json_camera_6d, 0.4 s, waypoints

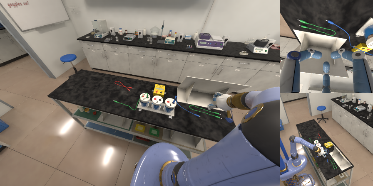R 476 68 599, 16 16 98, -83 -51 22, 26, tips 0 -21 133, 18 11 132, -18 11 133. Base. Head 15 47. Camera 704, 0 -68 -73
{"arm": {"position": [0.476, 0.068, 0.599], "rotation": [-0.535, 0.844, -0.051, -0.831, -0.513, 0.215], "gripper": 0.026, "thumb": [0.000, -0.021, 0.133], "index": [0.018, 0.011, 0.132], "middle": [-0.018, 0.011, 0.133]}, "base": [0.000, 0.000, 0.000], "head": [0.260, 0.821]}

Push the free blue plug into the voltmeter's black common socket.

{"arm": {"position": [0.466, 0.101, 0.665], "rotation": [-0.489, 0.817, -0.306, -0.817, -0.305, 0.490], "gripper": 0.027, "thumb": [0.000, -0.021, 0.133], "index": [0.018, 0.011, 0.132], "middle": [-0.018, 0.011, 0.133]}, "base": [0.000, 0.000, 0.000], "head": [0.259, 0.821]}
